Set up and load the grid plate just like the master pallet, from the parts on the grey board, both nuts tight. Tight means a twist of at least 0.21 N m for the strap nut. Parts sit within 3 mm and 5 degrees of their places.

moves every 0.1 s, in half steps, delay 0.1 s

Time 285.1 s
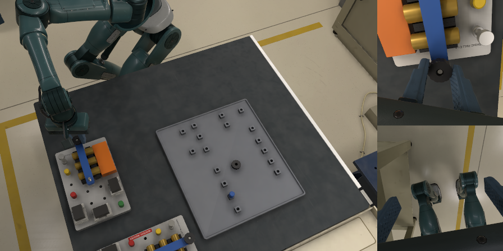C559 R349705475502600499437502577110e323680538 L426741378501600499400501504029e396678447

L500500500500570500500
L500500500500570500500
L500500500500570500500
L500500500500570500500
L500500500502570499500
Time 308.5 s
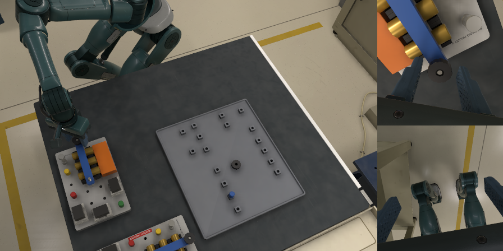C559 R349705475502600499437502577110e323680538 L426741378500600498404501527045e397676448

L498500501500438500500
L498500501498440501500
L500500500498440501500
L500500500501448502500
L500500500501472502500
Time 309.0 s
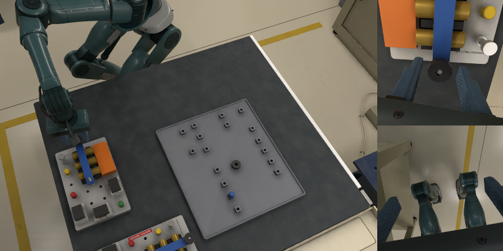C559 R349705475502600499437502577110e323680538 L426741379501600498405500470045e396679448

hold
hold
hold
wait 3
L500500500500500500497
hold
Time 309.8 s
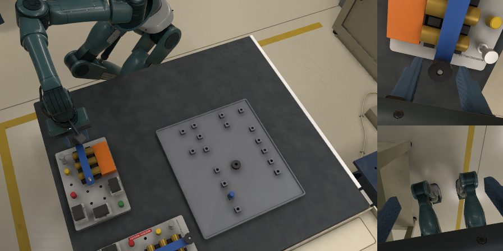C559 R349705475502600499437502577110e323680538 L426741379500600498409500458045e396680448

L500500500500500500497
hold
L500500500500500500497
hold
L500500500500500500497
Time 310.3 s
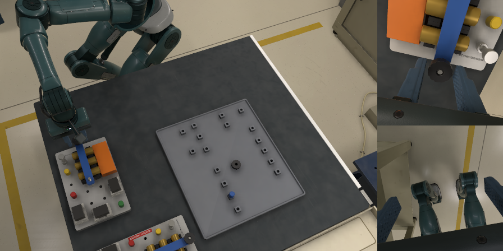C559 R349705475502600499437502577110e323680538 L426741379500600498409500458036e396680448

hold
L500500500500500500497
hold
L500500500500500500497
hold
L500500500500500500497
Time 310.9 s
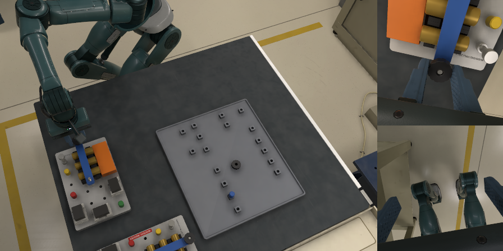C559 R349705475502600499437502577110e323680538 L426741379500600498409499458029e396680448

hold
L500500500500500500497
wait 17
L500502500500512500500
L500502500499542498500
L500502500501568497500
L500500500502578499500
L500500500502580499500
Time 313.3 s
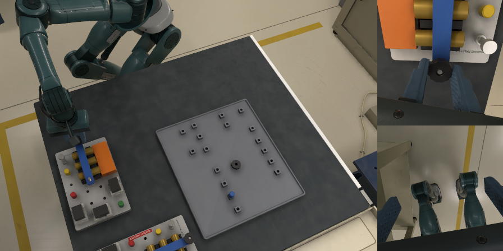C559 R349705475502600499437502577110e323680538 L426741378501600498401500485029e396679448

L500500500500580500500
L500500500500580500500
L500500500500578500500
L500500500502578499500
L500500500501580497500
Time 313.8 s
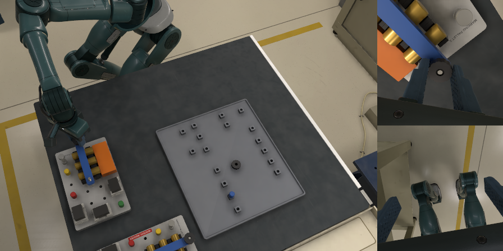C559 R349705475502600499437502577110e323680538 L425741377500600498417501556029e397676448

L500500500500580500500
L500500500500578500500
L500500500500578500500
L500500500500580500500
L500500500502580499500
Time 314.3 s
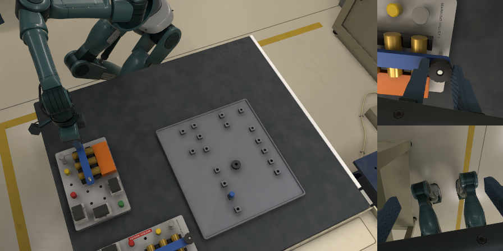C559 R349705475502600499437502577110e323680538 L425741377500600499478501598029e398672448

L500500500501578497500
L500500500500578500500
L500500500500580500500
L500500500500576500500
L500500500502570499500
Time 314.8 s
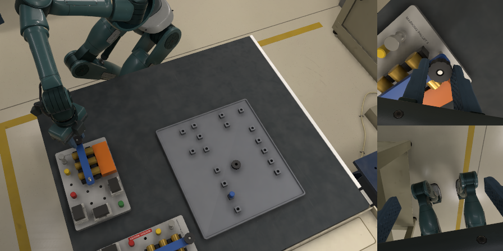C559 R349705475502600499437502577110e323680538 L424741377500600500551500586029e400668448

L500500500502566499497
L503502501502564499500
L501500502500548500500
L500500500
L498500501500504500500
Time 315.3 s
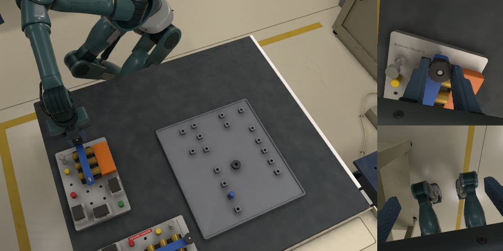C559 R349705475502600499437502577110e323680538 L423741378500600500590500544029e405661447

hold
hold
hold
L500500500500500500516
hold
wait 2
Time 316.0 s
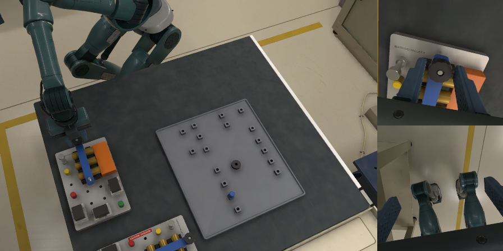C559 R349705475502600499437502577110e323680538 L423741378500600500591500542041e406659447

hold
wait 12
L500500500500494500500
L500500500500472500500
L500500500500450500500
L500500500498440501500
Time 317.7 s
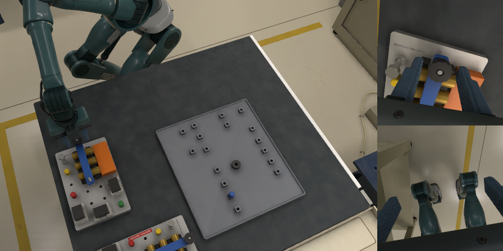C559 R349705475502600499437502577110e323680538 L423741378500600500587500550045e406660447

L500500500498438501500
L500500500500438500500
L500500500501440502500
L500500500499440503500
L502500499500438500500
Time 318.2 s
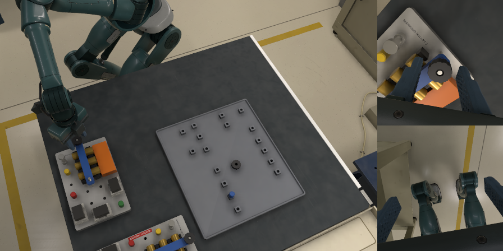C559 R349705475502600499437502577110e323680538 L424741377500600499545501589045e403664448

L502500499500438500500
L500500500500440500500
L501500502500440500500
L500500500498438501500
L500500500498438501500
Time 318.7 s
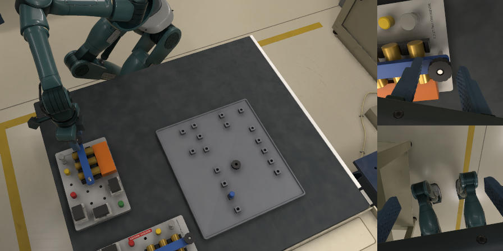C559 R349705475502600499437502577110e323680538 L425741377500600499489501599045e400669448

L498502501500440500500
L500500500500440500500
L500500500500438500500
L500500500498438501500
L500500500498440501500
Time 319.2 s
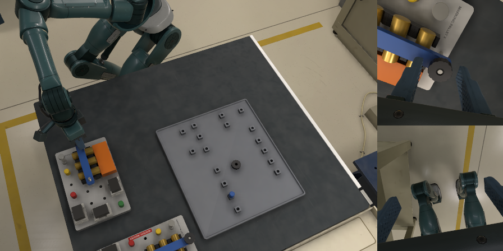C559 R349705475502600499437502577110e323680538 L425741377500600499436501577045e398673448

L500500500501440502500
L499500498501438502500
L500502500500438500500
L500500500500440500500
L500500500498440501500
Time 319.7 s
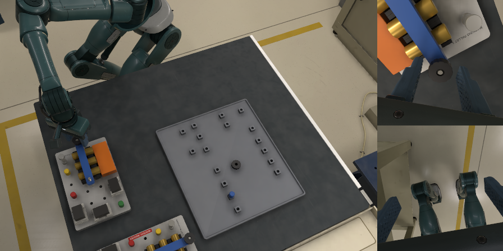C559 R349705475502600499437502577110e323680538 L426741378500600498404501528045e397676448

L500500500498438501500
L500500500500438500500
L500500500500440500500
L500500500500446500500
L500500500500468500500
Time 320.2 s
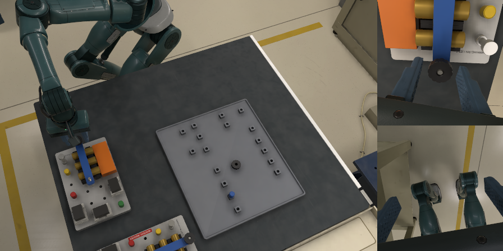C559 R349705475502600499437502577110e323680538 L426741378501600498404500471045e396679448

L500500500500490500500
hold
L498500501500500500500
hold
hold
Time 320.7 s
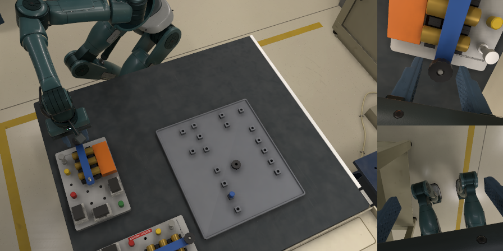C559 R349705475502600499437502577110e323680538 L426741379501600498409500458045e396680448

hold
L500500500500500500497
hold
L500500500500500500497
hold
L500500500500500500497
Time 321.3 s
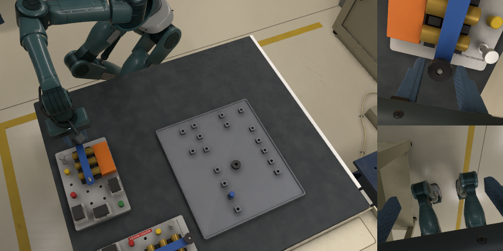C559 R349705475502600499437502577110e323680538 L425741379501600498409500458039e396680448

hold
L500500500500500500497
hold
L500500500500500500497
hold
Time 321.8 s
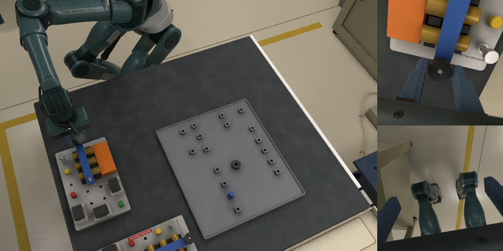C559 R349705475502600499437502577110e323680538 L425741379501600498409500458033e396680448

L499500498500500500497
hold
L499500498500500500497
L500500500500500500497
hold
L500500500500500500497
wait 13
L500500500500508500500
L500500500500536500500
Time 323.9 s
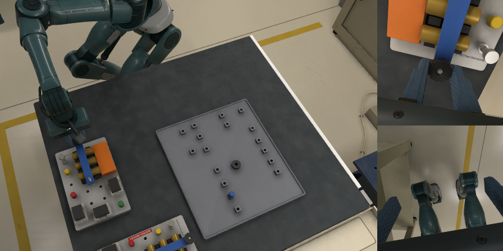C559 R349705475502600499437502577110e323680538 L425741379501600498409501458029e396680448

L500500500500566500500
L500500500500578500500
L500500500500578500500
L502500499500578500500
L502500499501580497500
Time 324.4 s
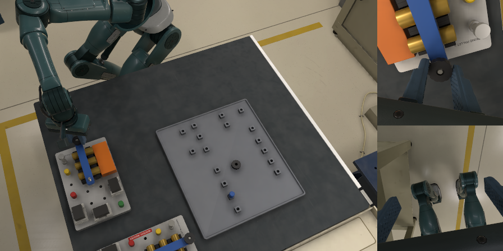C559 R349705475502600499437502577110e323680538 L426741378500600498402500519029e396678448

L500500500501580497500
L500500500500580500500
L500500500500578500500
L500500500502578499500
L500500500502580499500
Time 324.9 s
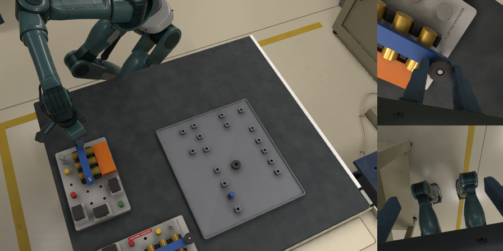C559 R349705475502600499437502577110e323680538 L425741377500600498441501581029e397675448

L500500500500580500500
L499500498500578500500
L499500498500578500500
L499500498500580500500
L500500500500580500500
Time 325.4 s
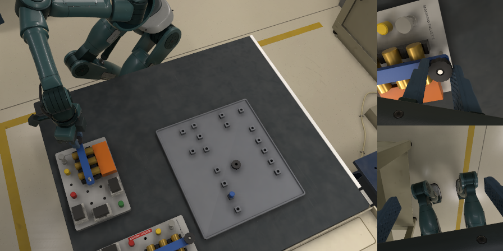C559 R349705475502600499437502577110e323680538 L424741377500600499512501599029e399671448

L502500499499578498500
L500500500501578497500
L500500500502572499500
L500500500502566499500
L502500499502562499500
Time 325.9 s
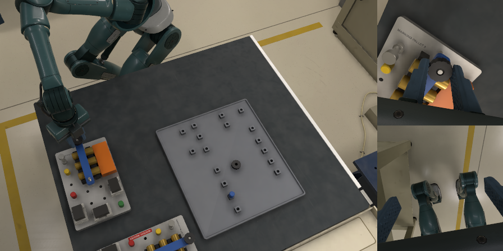C559 R349705475502600499437502577110e323680538 L424741377500600500574500567029e401666448

L502500499500552500500
L500500500500528500500
hold
hold
hold
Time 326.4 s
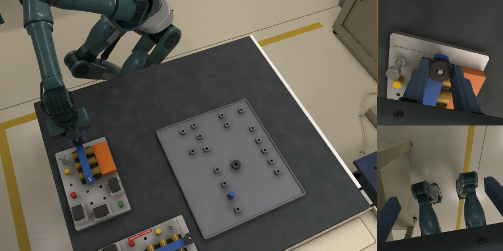C559 R349705475502600499437502577110e323680538 L423741377500600500591500542029e406660447

L500500500500500500516
hold
hold
hold
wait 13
L500500500500490500500
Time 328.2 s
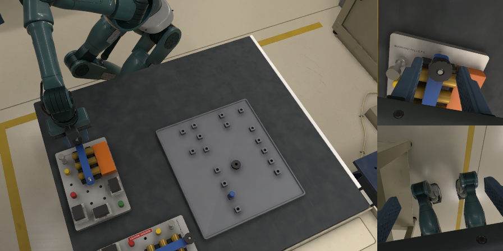C559 R349705475502600499437502577110e323680538 L423741377500600500591500542045e407659447

L500500500500466500500
L500500500500448500500
L500500500498440501500
L500500500498438501500
L500500500500438500500
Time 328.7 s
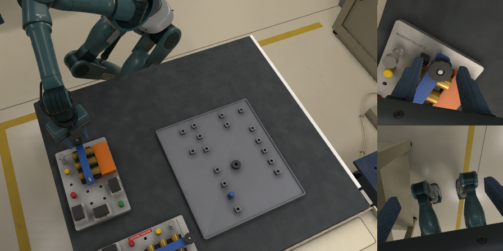C559 R349705475502600499437502577110e323680538 L424741377500600500571500570045e404662447

L500502500501440502500
L500500500498440501500
L500500500500438500500
L500500500500438500500
L500500500500440500500
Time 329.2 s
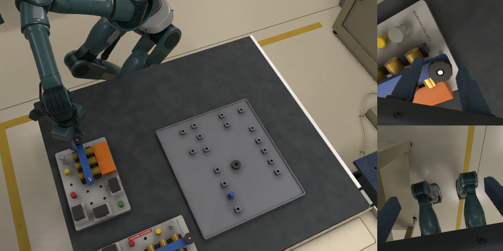C559 R349705475502600499437502577110e323680538 L424741377500600499521501598045e401666448

L499500503498440501500
L500500500498440501500
L500500500500440500500
L500500500501438502500
L500500500498438501500
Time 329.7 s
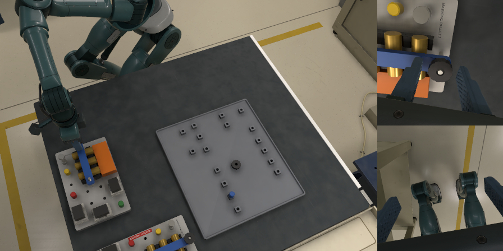C559 R349705475502600499437502577110e323680538 L425741377500600499464501593045e399670448

L500500500498440501500
L500500500500440500500
L500500500500438500500
L500502500500438500500
L500500500498438501500
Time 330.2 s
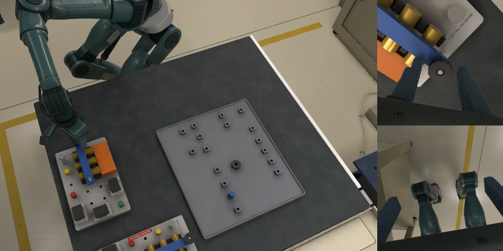C559 R349705475502600499437502577110e323680538 L425741378500600498419501558045e397674448

L500500500499440503500
L500500500501440502500
L502500499500440500500
L500500500500438500500
L498500501500438500500
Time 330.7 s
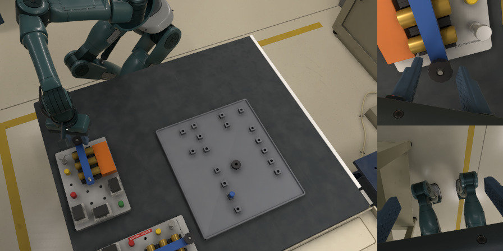C559 R349705475502600499437502577110e323680538 L426741378501600498400501504045e397677448

L499500498500440500500
L500500500498450501500
L500500500498472501500
L498500501500492500500
hold
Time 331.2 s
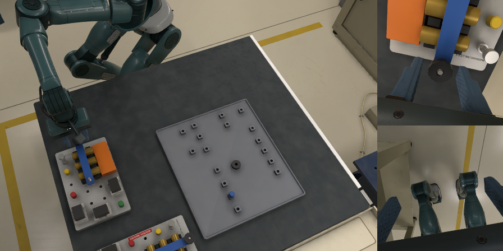C559 R349705475502600499437502577110e323680538 L426741379501600498409500458045e396680448

hold
hold
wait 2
L502500499500500500497
hold
L500500500500500500497
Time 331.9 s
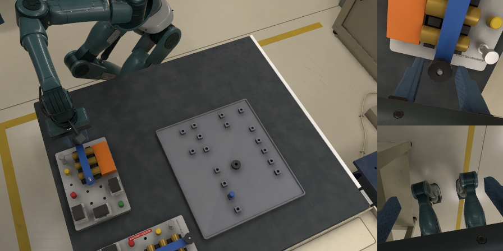C559 R349705475502600499437502577110e323680538 L426741379501600498409500458042e396680448

hold
L500500500500500500497
hold
L500500500500500500497
hold
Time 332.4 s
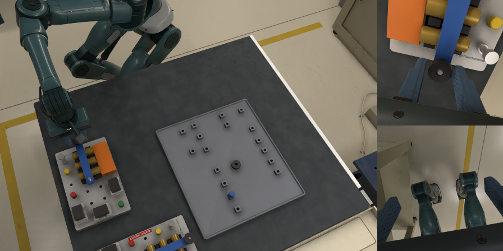C559 R349705475502600499437502577110e323680538 L426741379501600498409500458033e396680448

L500500500500500500497
hold
L500500500500500500497
hold
L500500500500500500497
L500500500500500500497
hold
L500500500500500500497
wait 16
L500500500500512500500
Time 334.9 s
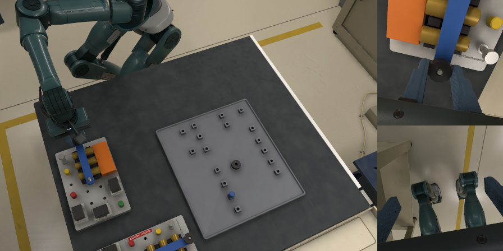C559 R349705475502600499437502577110e323680538 L426741379501600498409500458029e396680448

L500500500500538500500
L500500500500562500500
L500500500502570499500
L500500500501572497500
L500500500499572498500
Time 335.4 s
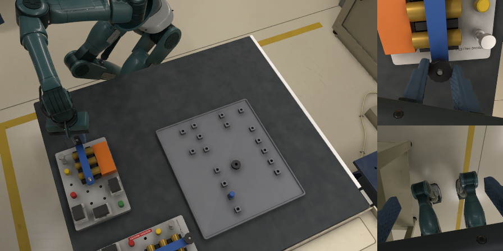C559 R349705475502600499437502577110e323680538 L426741378500600498400500496029e396678448

L500500500500572500500
L500500500502572499500
L500500500502572499500
L500500500500560500500
L500500500500532500500
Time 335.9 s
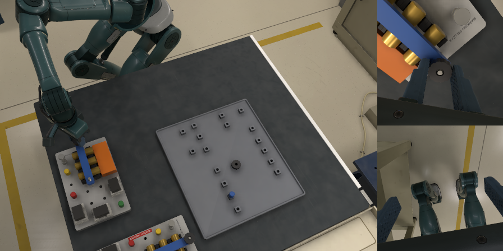C559 R349705475502600499437502577110e323680538 L425741377500600499420501560029e397676448

hold
hold
L500500500500500500516e494516501
hold
hold
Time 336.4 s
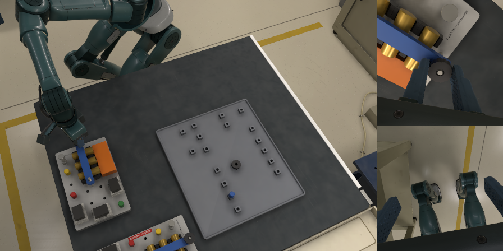C559 R349705475502600499437502577110e323680538 L425741377500600498429501571032e397676448

hold
hold
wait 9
L500500500500500500497
hold
L500500500500500500497
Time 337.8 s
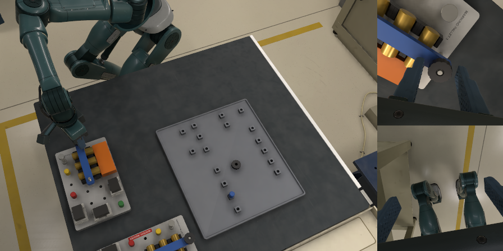C559 R349705475502600499437502577110e323680538 L425741377500600498429501571042e396677448

hold
L500500500500500500497
hold
L500500500500500500497
hold
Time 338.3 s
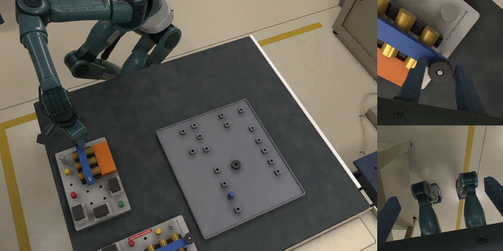C559 R349705475502600499437502577110e323680538 L425741377500600498429501571033e396677448

L500500500500500500497
hold
L500500500500500500497
hold
L500500500500500500497
L500500500500500500497
hold
L500500500500500500497
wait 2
L500500500500530500500
L500500500500558500500
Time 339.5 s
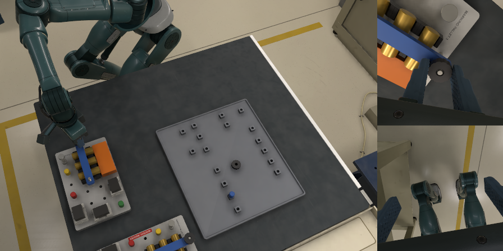C559 R349705475502600499437502577110e323680538 L425741377500600498429501571029e396677448

L500500500502568499500
L500500500502568499500
L500500500500570500500
L500500500500570500500
L500500500502568499500
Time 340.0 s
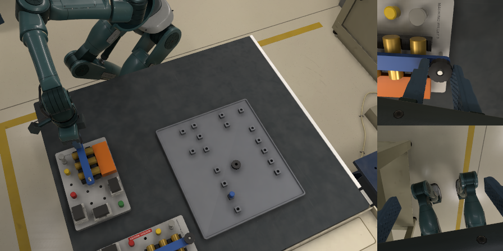C559 R349705475502600499437502577110e323680538 L425741377500600499482501598029e397674448

L501500502502568499500
L500500500502570499500
L500500500502570499500
L500500500502568499500
L500500500502564499500
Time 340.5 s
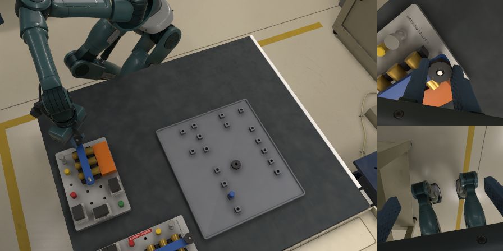C559 R349705475502600499437502577110e323680538 L424742377500600500546500589029e399671448

L500500500502540499500
L500500500500514500500
hold
hold
L500500500500500500510
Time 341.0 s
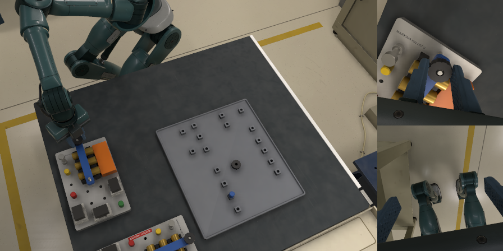C559 R349705475502600499437502577110e323680538 L424742377501600500571499570029e400669448

hold
hold
hold
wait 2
L500492500500496500500
L500484500500490500500
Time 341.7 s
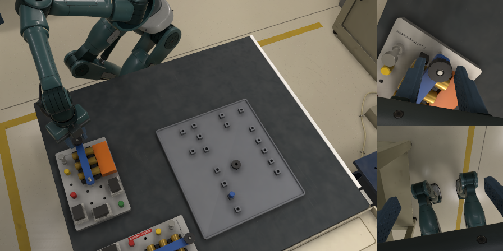C559 R349705475502600499437502577110e323680538 L424742377501600500571499570039e400669448

L501472502500482500500
L503464501500476500500
L512462500500472500500
L524468497500466500500
L541484493500462500500
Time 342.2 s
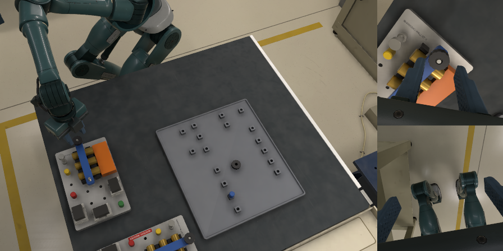C559 R349705475502600499437502577110e323680538 L425734377501600500557499582039e400667449

L551498491500462500500
L557504490499462503500
L557504490498464501500
L559504492500464500500
L560504493500462500500
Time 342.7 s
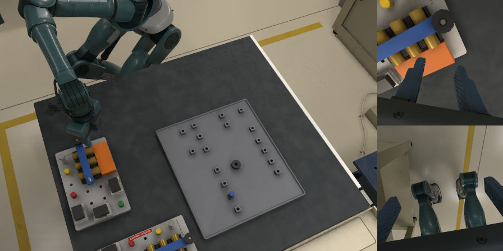C559 R349705475502600499437502577110e323680538 L439732375500600500525500597039e404667443

L561502492500462500500
L560502491500462500500
L559504489500462500500
L560504491498462501500
L561502492497462499500
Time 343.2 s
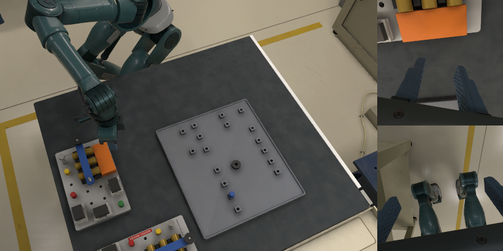C559 R349705475502600499437502577110e323680538 L456733373499600500489500599039e411668434

L561502492499464498500
L560502491500464500500
L560502491500462500500
L560502491500462500500
L559504492498462501500
